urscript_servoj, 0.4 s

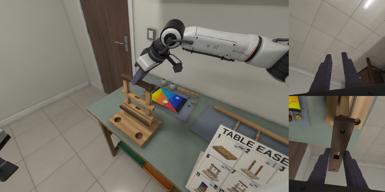R joints 100 47 -90 98 -95 63 -157, 600 -157 1086, 49 30 -82, -52 86 0, 31. L joints 114 58 -112 135 -103 97 -35, 386 307 1013, 27 36 -90, -92 36 -13, 24. Torso joints 401. Base. Head -20 40. Camera 150 -29 1380, 72 -26 -64, -34 -94 0
servoj([1.7431, 0.8205, -1.5733, 1.7108, -1.6578, 1.1060, -2.7471]) # right
rq_move(193) # right
servoj([1.9875, 1.0154, -1.9508, 2.3606, -1.7982, 1.6888, -0.6154]) # left
rq_move(208) # left
set_torso([0.401])
set_base([0.000, 0.000, 0.0000])
set_head([-0.3497, 0.6973])

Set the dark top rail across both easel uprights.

servoj([1.7265, 0.8263, -1.5802, 1.7192, -1.6742, 1.0888, -2.7415]) # right
rq_move(252) # right
set_base([0.000, 0.000, 0.0001])
set_head([-0.3472, 0.6981])
